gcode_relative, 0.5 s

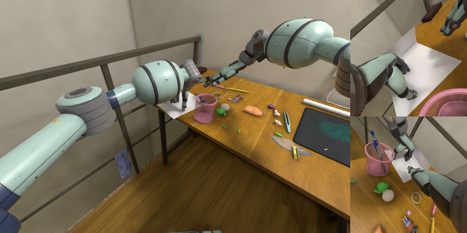R 692 -266 817, -6 -13 -99, 42 90 -14, 29, tips 55 104 74, 27 143 97, 4 153 102, -17 145 98. L 685 -51 754, 1 1 -100, -94 -35 -1, 61, tips 15 -9 124, 21 -84 125, 4 -84 125, -12 -85 122. Camera 131 -4 1124, 78 -3 -63, -4 -100 0

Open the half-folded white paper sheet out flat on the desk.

T1 G91 G1 X11.1 Y-0.1 Z-10.8 A0.0 B0.0 C0.0 S29.2
T2 G91 G1 X0.0 Y-1.8 Z0.7 A-0.3 B0.1 C7.6 S59.7
